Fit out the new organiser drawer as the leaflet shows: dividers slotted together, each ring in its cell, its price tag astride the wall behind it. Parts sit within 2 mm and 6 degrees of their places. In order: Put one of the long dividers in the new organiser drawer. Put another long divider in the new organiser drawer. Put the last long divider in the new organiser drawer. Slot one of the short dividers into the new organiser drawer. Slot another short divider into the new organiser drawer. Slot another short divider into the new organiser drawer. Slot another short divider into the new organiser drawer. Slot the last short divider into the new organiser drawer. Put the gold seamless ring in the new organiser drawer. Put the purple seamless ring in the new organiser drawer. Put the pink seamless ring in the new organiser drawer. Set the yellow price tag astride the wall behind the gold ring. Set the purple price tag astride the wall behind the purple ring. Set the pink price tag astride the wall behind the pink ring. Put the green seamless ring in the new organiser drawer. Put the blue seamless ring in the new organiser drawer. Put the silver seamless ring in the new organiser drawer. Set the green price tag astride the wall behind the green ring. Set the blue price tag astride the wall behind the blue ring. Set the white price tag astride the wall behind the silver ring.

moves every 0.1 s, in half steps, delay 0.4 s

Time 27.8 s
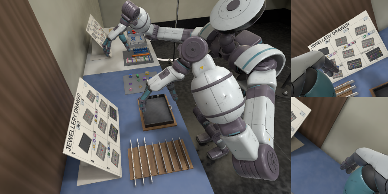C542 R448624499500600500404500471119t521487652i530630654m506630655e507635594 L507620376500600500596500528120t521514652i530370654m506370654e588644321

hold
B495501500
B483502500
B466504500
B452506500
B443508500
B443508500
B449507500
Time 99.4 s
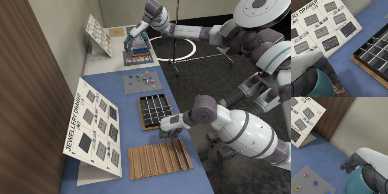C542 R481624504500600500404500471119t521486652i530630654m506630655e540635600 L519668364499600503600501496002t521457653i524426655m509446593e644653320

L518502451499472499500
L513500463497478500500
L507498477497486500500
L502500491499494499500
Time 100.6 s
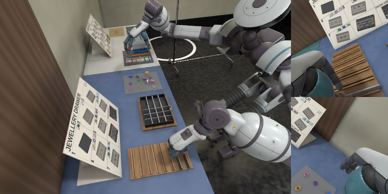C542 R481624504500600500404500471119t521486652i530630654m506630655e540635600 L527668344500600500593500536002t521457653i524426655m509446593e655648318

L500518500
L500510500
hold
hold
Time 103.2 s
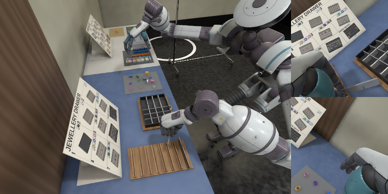C542 R481624504500600500404500471119t521487652i530630654m506630655e540635600 L519663368498600501600502493000t521450653i525433654m509446582e642652321

L474500576503540503500t502490497m500499499
L474500576500542503500
L474502576500542503500
L475500578503540503500
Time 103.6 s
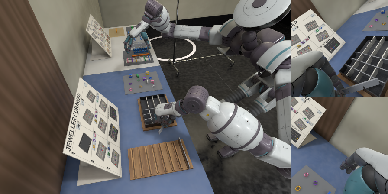C542 R481624504500600500404500471119t521486652i530630654m506630655e540635600 L513663383497600502594504465000t521450653i525433654m509445579e632655325

L475500575503540503500
L476500573501540501500
L475500575501540501500e435502544
L474500576501540501500
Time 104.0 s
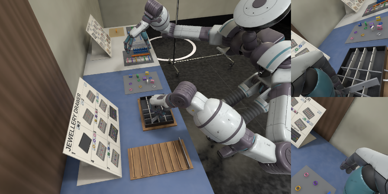C542 R481624504500600500404500471119t521486652i530630654m506630655e540635600 L508663398496600503580505440000t522450653i525432654m509445578e619658331

L475502575500540503500
L480510566500534503500
L485516546501524501500
L493518523501514501500
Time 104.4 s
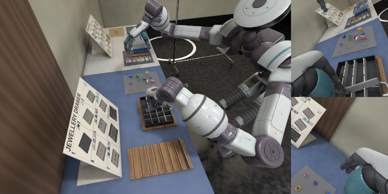C542 R481624504500600500404500471119t521486652i530630654m506630655e540635600 L502663413496600506560507420000t522450653i525432654m509444578e606660339

hold
L500502500
hold
L499500501
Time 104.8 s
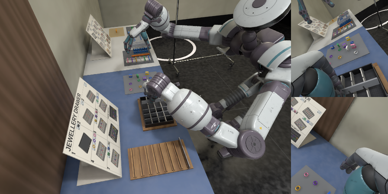C542 R481624504500600500404500471119t521486652i530630654m506630655e540635600 L498665426496600507539508408000t522450653i525432654m509444578e595661348

hold
hold
L500504497501502499500
L500508497503502497500
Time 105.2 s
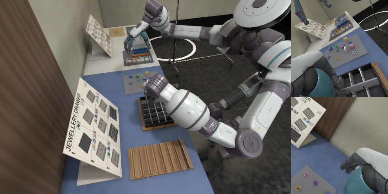C542 R481624504500600500404500471119t521486652i530630654m506630655e540635600 L498666427496600508537509407000t522450653i525432654m509444578e595662349

L499510499
L499510501
L503508503
L507508501
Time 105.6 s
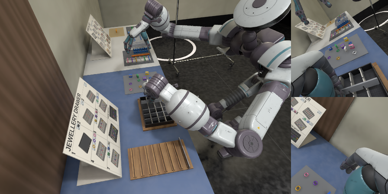C542 R481624504500600500404500471119t521486652i530630654m506630655e540635600 L497666427496600508536509407000t522450653i525432654m509444578e594662349

L504508498500500497500
L501512499500500494500
L497514500501500493500
L497516500
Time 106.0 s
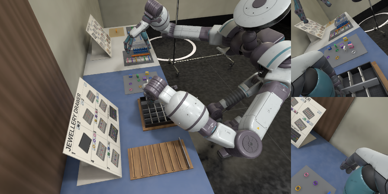C542 R481624504500600500404500471119t521486652i530630654m506630655e540635600 L497668427497600509536509407000t522450653i525432654m509444578e595663350

L497512500500500497500
L500510500
L500506500
L500508500
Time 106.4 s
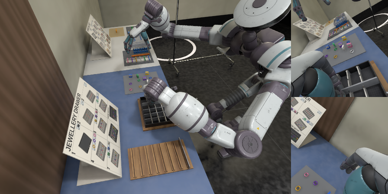C542 R481624504500600500404500471119t521486652i530630654m506630655e540635600 L498670427500600509536509407000t522450653i525432654m509444578e595664350

hold
hold
hold
L500504500
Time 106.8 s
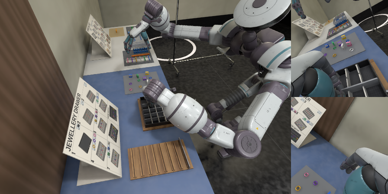C542 R481624504500600500404500471119t521486652i530630654m506630655e540635600 L498673427501600509536508407000t522450653i525432654m509444578e595664351

L500510500
L500512500
L500508500
L500504500
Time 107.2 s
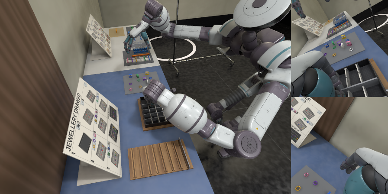C542 R481624504500600500404500471119t521486652i530630654m506630655e540635600 L498673427501600509536508407000t522450653i525432654m509444578e595665351

hold
hold
Lt502493498i501507498
Lt500498499i500502499
